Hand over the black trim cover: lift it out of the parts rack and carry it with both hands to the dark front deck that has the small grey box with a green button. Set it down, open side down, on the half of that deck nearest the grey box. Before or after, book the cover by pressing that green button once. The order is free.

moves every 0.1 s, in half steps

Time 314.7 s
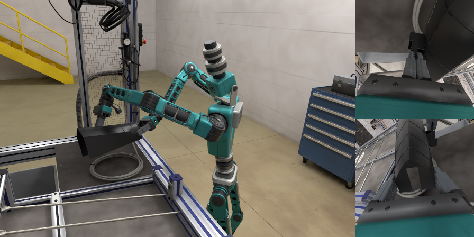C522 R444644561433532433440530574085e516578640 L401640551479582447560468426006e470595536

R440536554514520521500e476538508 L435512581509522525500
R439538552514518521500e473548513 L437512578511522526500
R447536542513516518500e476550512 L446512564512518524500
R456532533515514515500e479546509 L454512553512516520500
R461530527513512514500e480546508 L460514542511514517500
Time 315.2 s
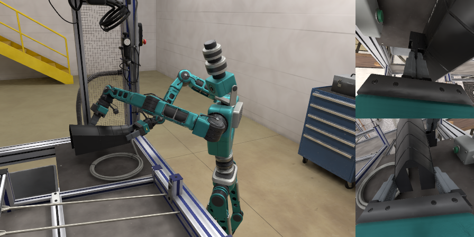C522 R428656576416526452452508587085e509591643 L385644573452580464548490413006e470603549

R466532523511510510500e481546506 L465520536509512514500
R477538513508506506500e484550510 L478530525506508510500
R490540506503502504500e485554515 L489536512
R498530499501500503500e490544515 L495528504
R501518498e494528511 L499518502
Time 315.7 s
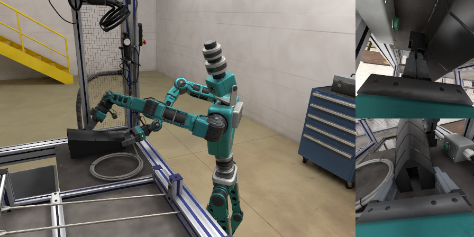C522 R422665580412524458457500590085e505604646 L380651579445579471543498410006e470608552

R502512496e497520510 L501512498
R502510496e499516511 L501510498
R501506498e499510506 L500506500
Re500504504
hold
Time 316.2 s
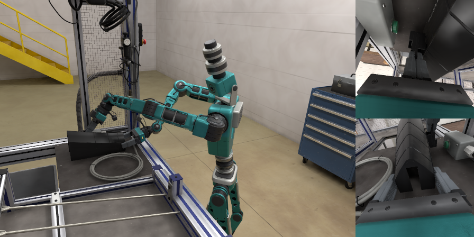C522 R422668580412524459457500591085e505607648 L380654579445578472543498410006e470609551

hold
R500500500500500500500 L501502503499500502500
hold
L500500500
hold
R498500499500500500514 L500500500499500502514
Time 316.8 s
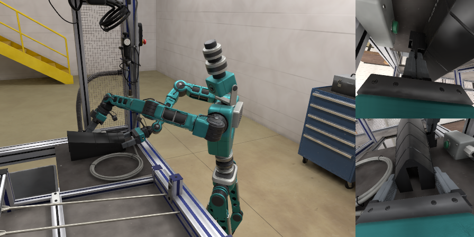C522 R423668580412524459458500591085e505607647 L380654579445578472543498410006e470609551

L499500502499500502513
hold
L500500500
R502500501
R516496508500498500500e504500522 L509484505
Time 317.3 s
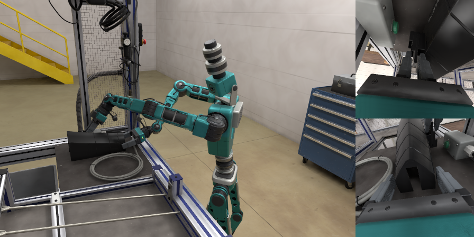C522 R422668580412524459458500591094e505607647 L380654579444578472543498410019e470608550

R536492517e509500543 L523466512500500500538
R546484524e515500558 L531450509
R548476525e519490555 L532444499
R549460523e523468546 L529434479
R549444523e529448540 L527424460
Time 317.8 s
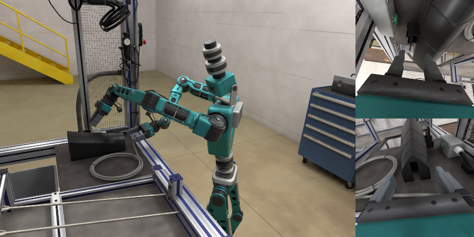C522 R436660587412524458457500590094e509603660 L388639577444578472543498410050e471596542

R543442520e529446531 L526428455
R534450518e528450524 L520442461
R519470512 L509468478
hold
L500500500
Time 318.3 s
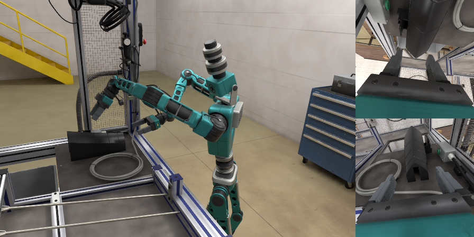C522 R442651590412524458457500590094e515593666 L391628571444578472543498410057e473587533

hold
hold
hold
hold
hold
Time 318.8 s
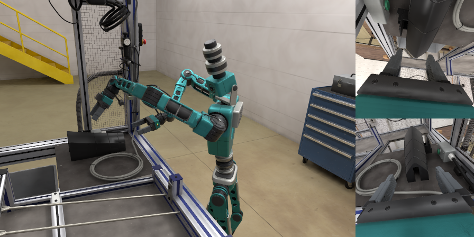C522 R442651590412524458457500590094e515594666 L391628571444578472543498410057e473587533

hold
hold
hold
hold
hold
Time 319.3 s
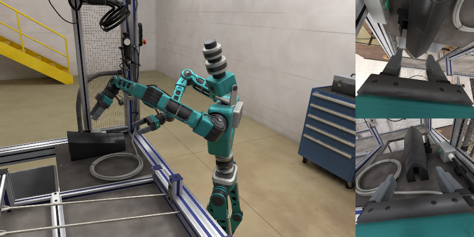C522 R442651590412524458457500590094e515594666 L391628571444578472543498410057e473587533

done
